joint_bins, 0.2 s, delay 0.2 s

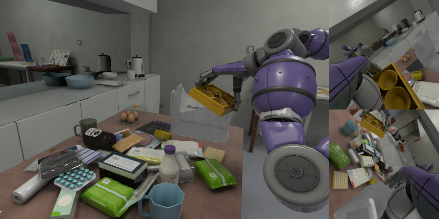R joints 82 85 -45 127 84 -56 -18, 467 -279 334, 38 -17 -91, 58 81 9, 96, tips 15 -12 123, 21 106 124, 4 106 125, -13 107 122. L joints 68 27 -35 133 20 -100 41, 507 80 314, 33 -6 -94, -93 16 -34, 96, tips 16 21 119, 21 -112 121, 4 -110 124, -13 -109 120. Torso joints 446. Base. Camera 309 677 465, 52 -80 -31, -83 -55 4

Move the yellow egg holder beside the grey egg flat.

128 127 128 127 128 128 128 255 128 128 128 128 128 128 128 128 128 128 128 128 128 128 128 127 128 129 128 255 128 128 128 128 128 128 128 128 128 128 128 128 128 128 120 130
